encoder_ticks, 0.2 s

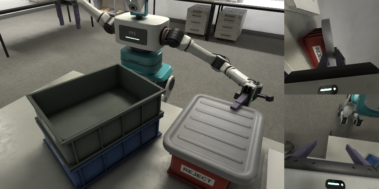R joints 157 53 -117 95 -49 115 -138, 343 -312 301, 0 0 -100, 0 100 0, 128. L joints 144 123 -126 71 -27 55 1, 427 675 125, 98 -21 5, -5 0 100, 23. Torso joints 204. Camera 1174 689 651, -71 -42 -57, -52 86 1
3836,2653,717,3131,1492,3361,479,128,3686,3446,615,2860,1738,2678,2058,23,204

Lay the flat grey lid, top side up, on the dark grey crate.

3837,2655,717,3134,1492,3360,479,128,3764,3477,611,2856,1756,2699,2021,0,205
